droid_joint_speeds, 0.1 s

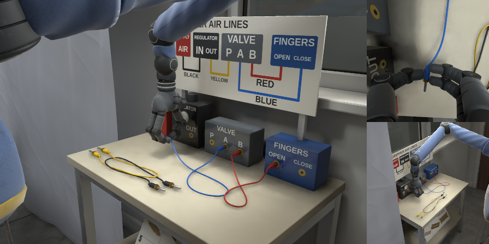R joints 105 28 -120 101 -65 8 4, 769 -124 49, 0 0 -100, -93 36 0, 7, tips 0 -18 159, 15 11 160, -15 13 160. Torso joints 606. Camera -191 -627 447, 87 40 -29, 42 -91 -1

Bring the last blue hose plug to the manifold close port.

[0.16, 0.33, -0.07, 0.29, -0.04, -0.02, 0.26, 1.00, 0.000, 0.000, 0.000, 0.000, 0.000, 0.000, 0.000, 0.000, 0.000, 0.000]
